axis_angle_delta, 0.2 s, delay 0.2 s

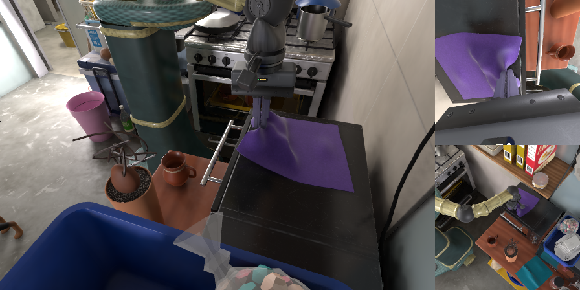R 476 -466 1085, 6 -5 -100, -99 -11 -5, 2. Camera 526 -869 1409, -25 67 -70, 95 32 -3

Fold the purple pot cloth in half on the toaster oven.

position: -2.7 -0.9 -2.3; rotation: 0.80 0.60 -0.01 3.0; gripper: 0.0
